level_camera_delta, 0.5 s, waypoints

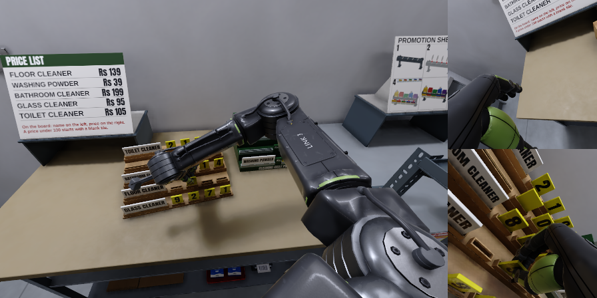R -117 494 424, 32 94 14, -25 -6 97, 1, tips 15 38 124, 23 55 125, 6 54 125, -10 40 63, -21 39 57. L -473 232 100, 0 100 0, 59 0 -81, 96, tips 15 12 123, 21 -106 124, 4 -106 125, -13 -107 122, -28 -104 102. Base. Head -36 40. Camera 567, 0 64 76, 100 0 0

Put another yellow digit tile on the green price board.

R558457519500501500499t501510497i499495498m500495497r500501495l500501496 L500500500500500500500 B500500500
